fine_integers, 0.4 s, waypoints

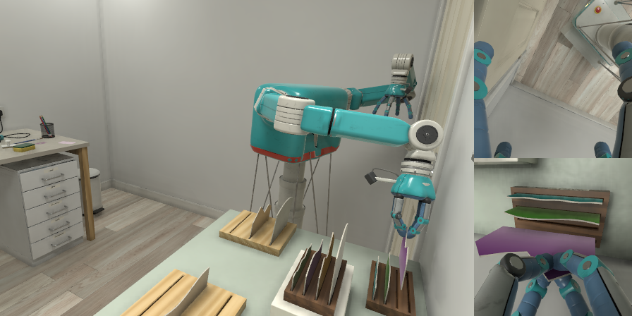R 580 -444 136, 13 -30 -95, 47 86 -21, 0, tips 0 -7 122, 7 0 123, 0 7 123, -6 0 123. L 299 249 320, 0 0 -100, 0 -100 0, 126, tips 0 73 123, 73 0 123, 0 -73 123, -73 0 123. Base. Camera 704 -1128 451, -66 70 -28, 71 70 5
57959,-44355,13592,6910,28356,-3959,33,0,-697,12220,674,0,12276,0,675,12265,-647,0,12299,29940,24895,31992,31395,-1,-10,12610,0,7273,12311,7280,0,12308,0,-7278,12309,-7277,0,12309,0,0,0

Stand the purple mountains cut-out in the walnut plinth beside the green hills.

57837,-44425,10882,6921,28340,-3934,0,0,766,11318,-1625,-200,10577,-100,-1524,10665,1652,-200,10699,29938,24901,31993,31396,0,-6,12610,0,7274,12311,7281,0,12307,0,-7281,12308,-7280,0,12308,0,-1,-3
